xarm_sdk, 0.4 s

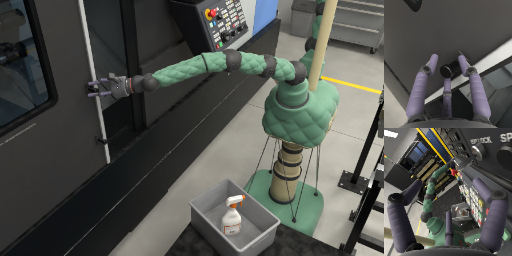R 483 -115 1097, 10 99 -7, 99 -11 -13, 102. L 669 855 874, 84 52 -17, 38 -34 86, 48. Camera -349 1741 1649, 42 -69 -60, -85 -52 1
right.set_servo_cartesian([483.2, -115.0, 1096.7, -118.2, -81.4, 22.1])
right.set_gripper_position(849)
left.set_servo_cartesian([669.0, 855.4, 873.5, 101.1, -29.1, 116.3])
left.set_gripper_position(397)

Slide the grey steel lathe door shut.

right.set_servo_cartesian([483.5, -114.6, 1096.6, -118.0, -81.5, 21.9])
right.set_gripper_position(850)
left.set_servo_cartesian([669.9, 855.8, 871.4, 101.4, -29.0, 116.4])
left.set_gripper_position(149)
